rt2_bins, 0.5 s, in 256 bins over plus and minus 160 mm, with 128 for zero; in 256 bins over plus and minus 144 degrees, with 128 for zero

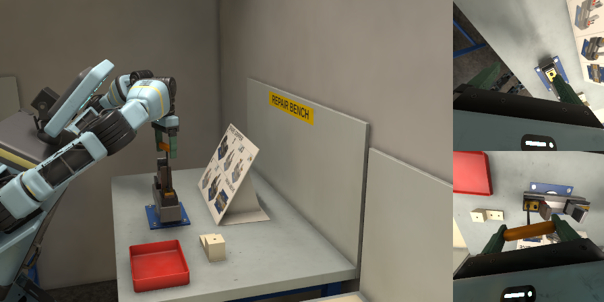R 474 68 1136, 0 1 -100, -48 88 1, 89. L 382 372 1126, 1 0 -100, 82 -57 0, 110. Base. Camera 560 -1385 1546, 7 96 -28, 100 -8 -2

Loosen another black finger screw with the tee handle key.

0 127 128 128 128 127 184 71 128 128 128 128 128 128 0 128 128 128
